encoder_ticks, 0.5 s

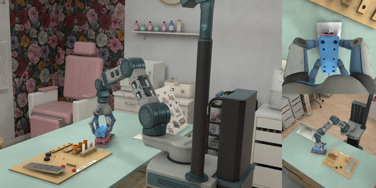R joints 5 16 33 90 -1 58 3, 631 -167 922, 0 0 -100, 92 -40 0, 79, tips 0 -49 157, 49 0 157, 0 49 157, -49 0 157. Torso joints 593. Base. Camera -502 1385 1522, 49 -85 -20, -86 -50 3
2108,2225,2419,3068,2041,2703,2084,79,0,-49,157,49,0,157,0,49,157,-49,0,157,593,0,0,2048

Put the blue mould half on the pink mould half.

2107,2225,2435,3075,2042,2680,2084,64,0,-34,153,27,0,152,0,27,152,-27,0,152,593,0,0,2048
